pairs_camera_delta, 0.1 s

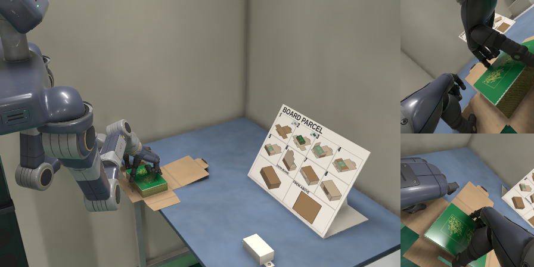R -199 157 1723, -7 91 41, 84 -17 51, 72, tips 15 -12 123, 15 106 124, 6 44 74, -10 40 66, -22 39 60. L -225 116 1834, 50 69 52, -85 51 14, 42, tips 15 -6 112, 15 -83 115, 6 -44 74, -10 -40 66, -22 -39 60. Base. Camera 955, -2 -89 -45

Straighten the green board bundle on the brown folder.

R: position x=-1 y=+5 z=+3 rotation rx=+1.8 ry=+4.2 rz=-1.6 grip=-1 thumb thumb_x=+0 thumb_y=+0 thumb_z=+0 index index_x=+0 index_y=-1 index_z=+0 middle middle_x=+0 middle_y=+0 middle_z=+0 ring ring_x=+0 ring_y=+0 ring_z=+0 little little_x=+0 little_y=+0 little_z=+0 | L: position x=-2 y=+2 z=+1 rotation rx=+0.0 ry=+0.0 rz=-0.1 grip=+5 thumb thumb_x=+0 thumb_y=+4 thumb_z=+0 index index_x=+0 index_y=+0 index_z=+0 middle middle_x=+0 middle_y=+0 middle_z=+0 ring ring_x=+0 ring_y=+0 ring_z=+0 little little_x=+0 little_y=+0 little_z=+0 | base forward=+0 left=+0 turn_left=+0.0
